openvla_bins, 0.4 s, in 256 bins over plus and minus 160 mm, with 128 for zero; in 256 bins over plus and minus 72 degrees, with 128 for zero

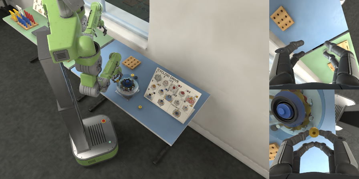R -158 -90 1755, -3 62 78, -79 47 -41, 20, tips 18 -18 146, 18 19 146, -18 6 142, -18 -6 142. L -310 -498 1811, -3 62 78, -96 20 -20, 56, tips 19 36 146, 18 -36 146, -18 -36 146, -18 36 146. Base. Camera 1462, 4 -62 -78

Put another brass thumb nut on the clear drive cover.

140 127 129 125 181 194 11 128 128 128 126 127 128 128 128 128 128 129 128 128 128 128 128 128 128 114 128 128 128 128 128 128 128 128 128 128 128 128 128 128 128
